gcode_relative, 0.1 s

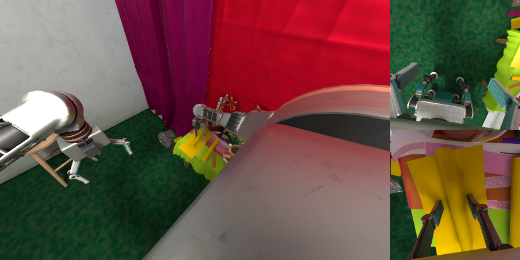R 617 -563 20, 0 0 -100, -98 -18 0, 55. L 571 -6 366, 0 0 -100, 0 -100 0, 144. Head -46 47. Camera 180 -57 812, 47 -49 -73, -72 -69 0

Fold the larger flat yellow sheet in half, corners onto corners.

T1 G91 G1 X0.0 Y0.0 Z0.0 A-0.1 B0.0 C-0.4 S50.1
